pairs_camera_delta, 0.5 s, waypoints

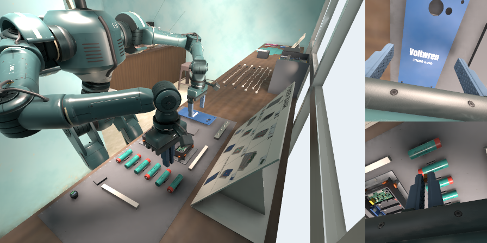R -43 117 520, -2 84 54, -66 40 -64, 7. L 68 -58 860, -1 84 55, -55 45 -70, 100. Base. Camera 462, 2 -84 -54

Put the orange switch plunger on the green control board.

R: position x=+32 y=-53 z=+82 rotation rx=+0.4 ry=-7.9 rz=-5.2 grip=-3 | L: position x=+0 y=+1 z=+0 rotation rx=+0.2 ry=+0.2 rz=+0.0 | base forward=-1 left=+0 turn_left=+0.0
